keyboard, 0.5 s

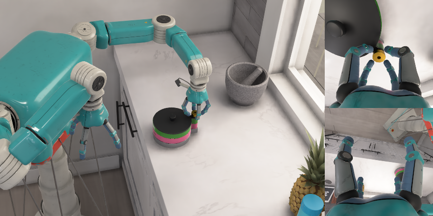R -171 923 928, 0 100 0, 35 0 94, 126, tips 0 -73 123, 72 0 123, 0 72 123, -72 0 123. L 154 1182 1336, 0 100 0, -16 0 99, 38, tips 0 26 123, 25 0 123, 0 -26 123, -26 0 123. Base. Camera 1284, 1 66 75, 100 -2 0

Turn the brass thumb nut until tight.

L> w1 e15 x28 thumb 0 -12 -3 index -15 0 -5 middle 0 16 -4 ring 15 0 -4
